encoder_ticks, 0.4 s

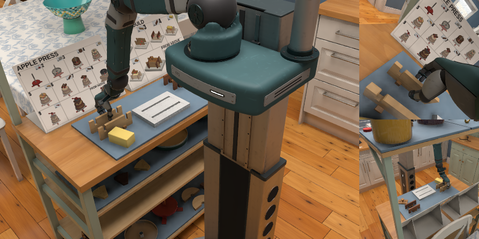R joints 91 91 73 -22 -2, 68 -582 62, -2 0 -100, 2 -100 0, 37, tips 15 21 124, 21 73 125, 4 73 125. Torso joints 965. Base. Camera 704 592 961, -54 -61 -59, -73 69 -4
3078,3088,2882,1799,2028,37,15,21,124,21,73,125,4,73,125,965,0,0,2048

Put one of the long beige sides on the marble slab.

3078,3095,2873,1799,2027,30,15,26,124,21,69,125,4,68,125,965,0,0,2048
